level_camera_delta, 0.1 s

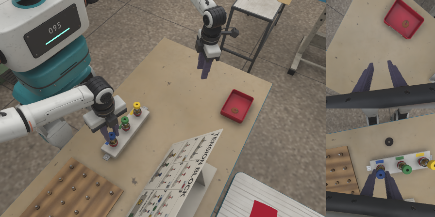R -156 824 442, 0 100 0, 76 0 65, 26. L 186 786 724, 0 100 0, 21 0 -98, 44. Base. Camera 915, 3 83 56, 100 -3 0

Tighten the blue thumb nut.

R500501501500550500489 L500500500 B500500500
